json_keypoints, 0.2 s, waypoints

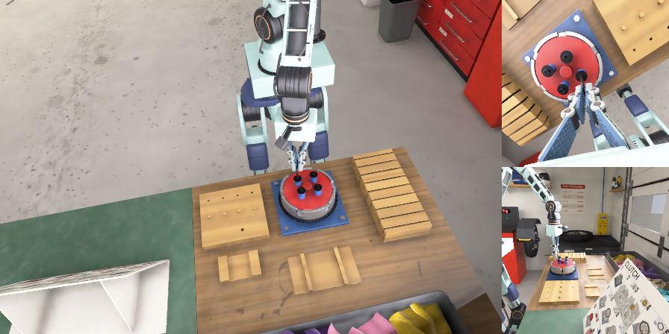R 418 -26 139, 0 0 -100, -33 -94 0, 3. Base. Camera 1024 -134 903, -63 -2 -77, 13 98 -13
{"arm": {"points": [418.6, -26.0, 259.4, 422.0, -15.5, 139.3, 414.4, -37.4, 139.4]}, "base": [0.0, 0.0, 0.000]}

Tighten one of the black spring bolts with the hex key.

{"arm": {"points": [422.3, -19.2, 259.4, 429.1, -11.1, 139.4, 416.0, -26.3, 139.3]}, "base": [0.0, -0.1, 0.000]}
